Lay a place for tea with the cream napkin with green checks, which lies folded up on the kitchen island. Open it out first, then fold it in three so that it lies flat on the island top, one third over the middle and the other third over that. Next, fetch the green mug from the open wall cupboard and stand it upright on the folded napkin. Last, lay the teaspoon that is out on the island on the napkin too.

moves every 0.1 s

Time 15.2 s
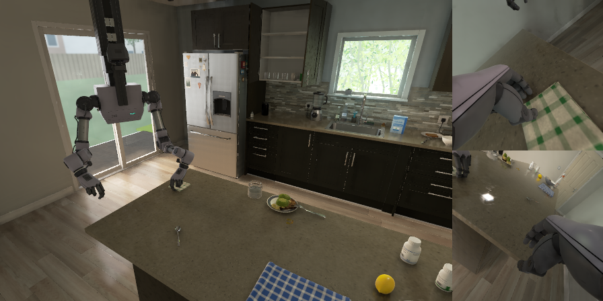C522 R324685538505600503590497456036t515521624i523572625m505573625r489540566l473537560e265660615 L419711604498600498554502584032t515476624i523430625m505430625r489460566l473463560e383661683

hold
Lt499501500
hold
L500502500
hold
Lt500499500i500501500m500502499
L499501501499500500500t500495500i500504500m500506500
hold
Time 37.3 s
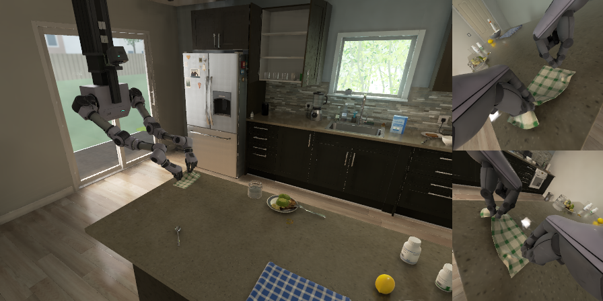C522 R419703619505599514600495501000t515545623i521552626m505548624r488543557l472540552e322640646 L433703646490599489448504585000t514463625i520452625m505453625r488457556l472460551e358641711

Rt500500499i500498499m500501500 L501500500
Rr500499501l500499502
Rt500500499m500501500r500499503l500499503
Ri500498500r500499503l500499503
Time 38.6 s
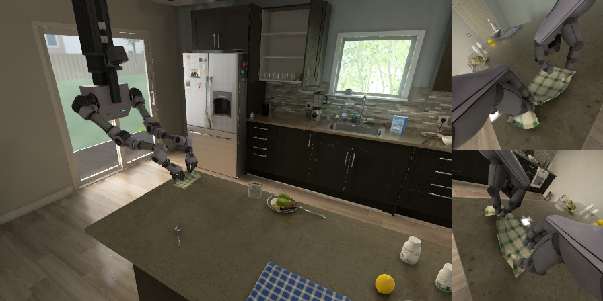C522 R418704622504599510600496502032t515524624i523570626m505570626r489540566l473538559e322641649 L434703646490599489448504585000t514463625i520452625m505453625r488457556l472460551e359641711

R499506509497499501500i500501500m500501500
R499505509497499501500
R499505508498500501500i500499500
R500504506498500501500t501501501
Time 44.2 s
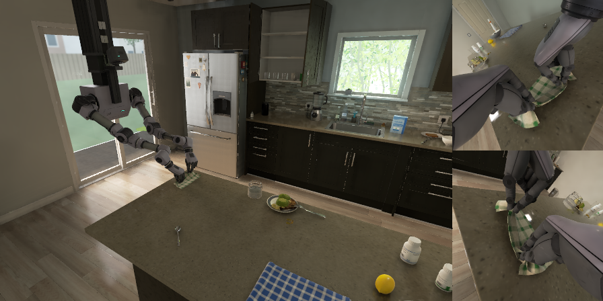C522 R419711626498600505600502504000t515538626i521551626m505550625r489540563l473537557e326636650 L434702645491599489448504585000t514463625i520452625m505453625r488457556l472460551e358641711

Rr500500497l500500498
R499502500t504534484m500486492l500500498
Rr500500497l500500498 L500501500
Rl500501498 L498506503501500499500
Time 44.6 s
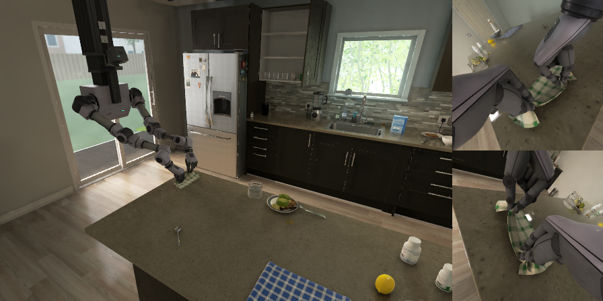C522 R419711626498600505600502504000t515539625i521552626m505550625r489540560l473537554e326635650 L434703645490599489448504585000t514463625i520452625m505453625r488457556l472460551e359641711

Rr500501497l500501498 L497512505503501497500
Rl500501498 L495516506504501497500
L496516506504501497500
Rr500501499l500501499 L497513505503501497500
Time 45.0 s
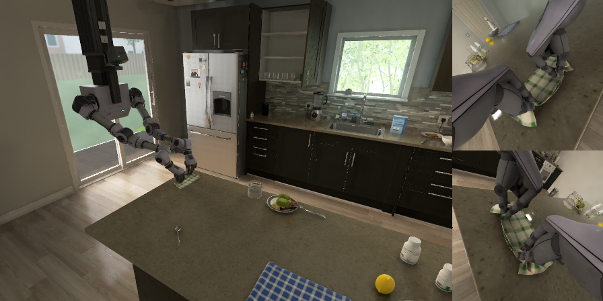C522 R419711626498600505600502504000t515539625i521552626m505550625r488541557l473538552e327635650 L432708648494600494449502586000t514463625i520452625m505453625r488457556l472460551e357643711

L497510503
Rr500501499l500501499 L498506502501500499500
Rr500501499l500501499 L499503501500500499500
Rr500501499
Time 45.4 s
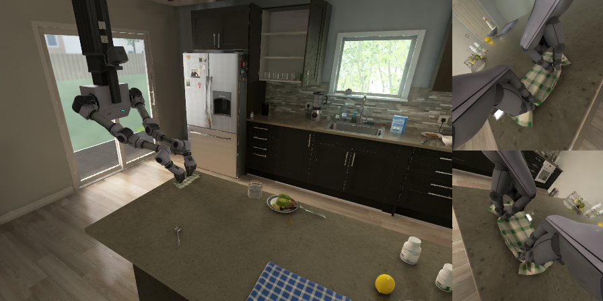C522 R419711626498600505600502504000t515539625i521552626m505550625r488542556l472540551e327635650 L432711649497600495450502586000t514463625i520452625m505453625r488457556l472460551e356643711

hold
hold
Lt504475489i499508496m500506495r500500502l500500502
Lt502495496i501492500m500490499r500502506l500501504
Lt501512499i502482501m500479501r500503507l501503506
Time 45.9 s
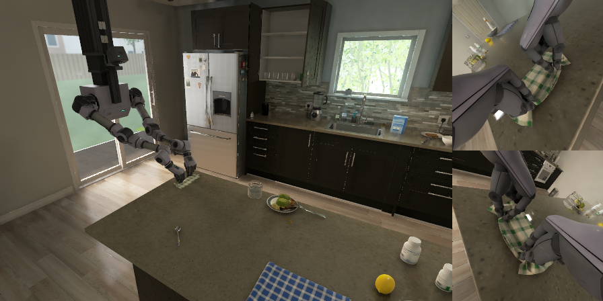C522 R419711626498600505600502504000t515539625i521552626m505550625r488543556l472540551e327635650 L432711649497600495450503587000t515461623i521447625m505447624r488459560l473461554e355644711

Lt501516500i502479500m500483501r500501506l501502506
Lt500516501i502483499m500485501r500500505l500501505
Lt500507500i501493499m500494500
Li500499500
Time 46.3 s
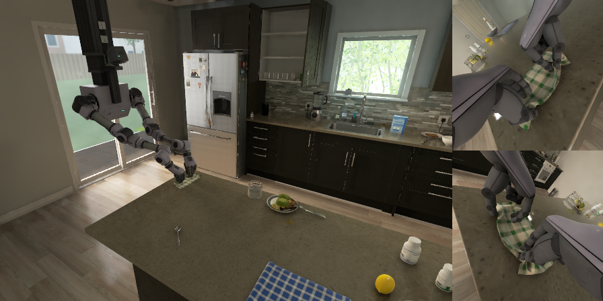C522 R419711626498600505600502504000t515539625i521552626m505550625r488543556l472540551e327635650 L432711649497600495450502587033t515477624i523428625m505430625r489460566l473463560e355644711

Li500501501
hold
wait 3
L499499500t500499500
hold
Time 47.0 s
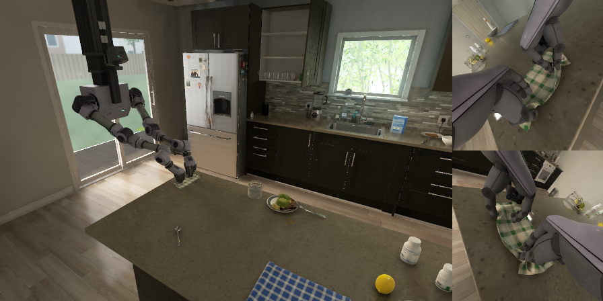C522 R419711626498600505600502504000t515539625i521552626m505550625r488543556l472540551e327635650 L432711649497600495450503586033t515477624i523429625m505430625r489459566l473463560e355644711

hold
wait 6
R499498500 L499495501
R500494499500501500500 L499491501
R501490498501501498500 L500488500501500500500
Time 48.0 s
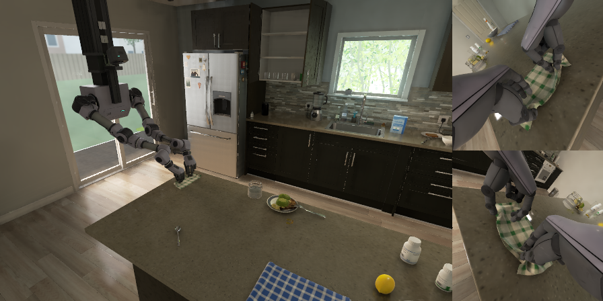C522 R419710626498600505600502503000t515539625i521552626m505550625r488543556l472540551e326636650 L431709649497600495450503586032t515477624i523429625m505430625r489459566l473463560e354645712

R502488496503501497500 L501488499
R501487492506502496500 L500488499
R501488491507502495500 L499490500500500501500
R500493494 L500494500
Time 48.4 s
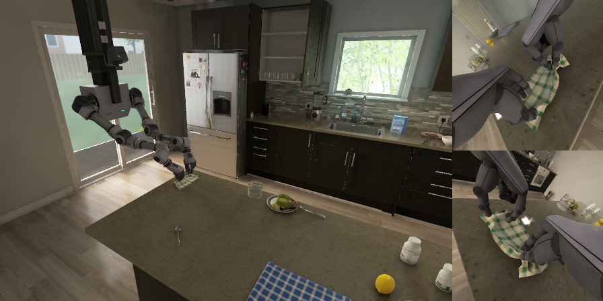C522 R420705624504599512600496501000t515539625i521552626m505550625r488543556l472540551e323639649 L431704649497600496450502587032t515477624i523429625m505430625r489459566l473463560e353645711

R500497499502500499500
L501500501
hold
hold
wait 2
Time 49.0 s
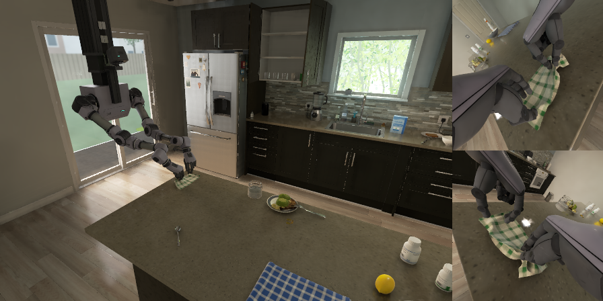C522 R420704624505599514600495501000t515539625i521552626m505550625r488543556l472540551e323640649 L432703649496600496450501587032t515477624i523429625m505430625r489459566l473463560e354645711

R498502500500500497500
R495503500500501493500
R491505501501501490500 L499500500
R490505501502501488500
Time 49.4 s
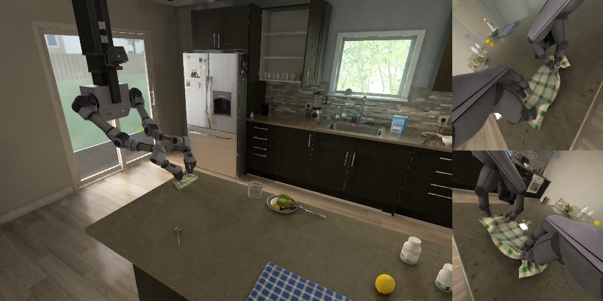C522 R418705624513598514599487500000t515539625i521551626m505550625r488543556l472540551e318645651 L432703649496600496450501587032t515477624i523429625m505430625r489459566l473463560e354645711

R493506500502501487500
R496508499501501486500
R500509499501502487500
R503508499501502489500
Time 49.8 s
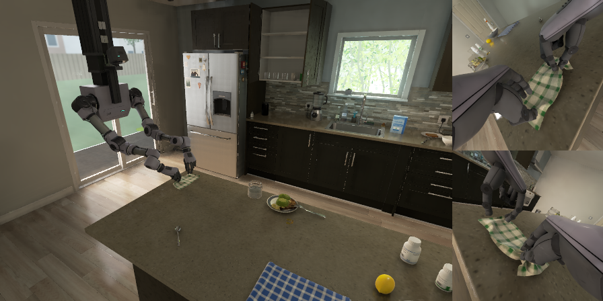C522 R417708624532593515595468498000t515539625i521551626m505550625r488543556l472540551e310652652 L431703649496600496450501587032t515477624i523429625m505430625r489459566l473463560e354645711

R503507499501501491500
R503505499500501493500
hold
hold
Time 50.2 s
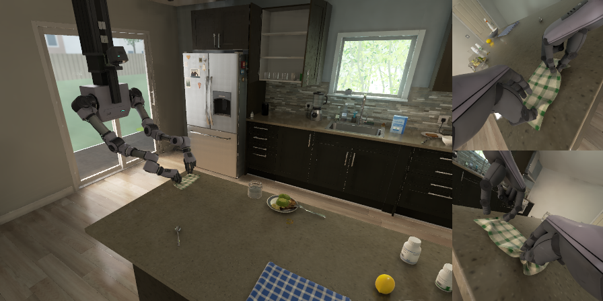C522 R419710623541590515591459496000t515539625i521551626m505550625r488543556l472540551e309653651 L431703649496600496450501587032t515477624i523429625m505430625r489459566l473463560e354645711

hold
R501499500t504530486i499484493m500488493r500500501l500500501
R502499500t502516493i500495497m500498496r500499504l500499504
R503499500t501498498i501507499m500509499r500497507l501497506
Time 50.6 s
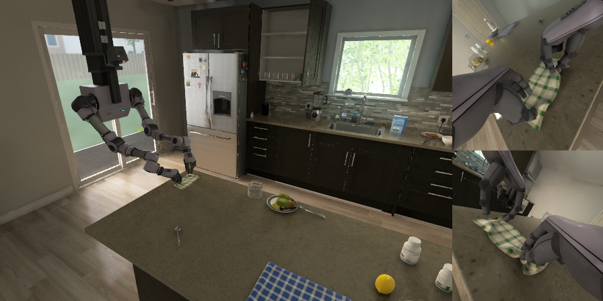C522 R419710623541590515591459496000t515539625i521552626m505551625r488542557l472540552e309653651 L431703649496600496450501587032t515477624i523429625m505430625r489459566l473463560e354645711

R503499500t500491499i501512499m500512500r500499506l500499505
R503498500t500489500i501512500m500512501r500499506l500499505
R503498500t500492501i501507501m500506501r500500504
hold
